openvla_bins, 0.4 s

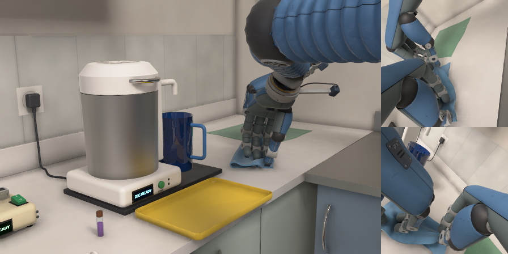R 231 2 1361, -9 96 25, -98 -13 15, 0, tips 27 65 198, 37 89 200, 7 85 200, -22 81 194. L 221 83 1234, -15 97 21, 14 23 -96, 21, tips 27 -52 198, 37 -101 200, 7 -96 200, -22 -99 193. Camera 371, -1 -98 -21

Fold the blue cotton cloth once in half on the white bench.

128 128 128 128 128 128 0 128 128 128 128 128 128 128 128 128 128 128 128 128 128 128 128 128 128 15 128 124 128 128 128 128 128 133 127 128 132 128
